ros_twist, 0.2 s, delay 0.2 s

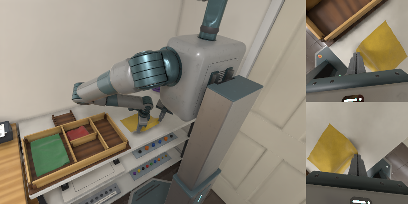R 355 -155 53, 21 0 -98, -81 -57 -17, 2. L 346 45 49, 20 1 -98, 85 -50 17, 2. Base. Camera -319 550 855, 62 -56 -56, -60 -79 12

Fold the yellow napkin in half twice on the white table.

right_twist: {linear: {x: 0.060, y: 0.001, z: 0.049}, angular: {x: 0.09, y: -0.03, z: -0.44}}
right_gripper: {position: 0.000}
left_twist: {linear: {x: 0.060, y: 0.000, z: 0.049}, angular: {x: -0.09, y: -0.02, z: 0.41}}
left_gripper: {position: 0.000}
cmd_vel: {linear: {x: -0.002, y: 0.000}, angular: {z: 0.00}}
